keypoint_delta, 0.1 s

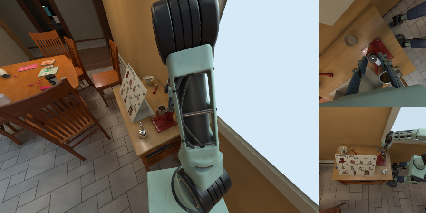R 75 538 489, -1 100 -1, 7 -1 -100, 42. Base. Head -8 48. Camera 699, 0 74 67, 100 0 0

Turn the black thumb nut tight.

R500500500503500460497501540
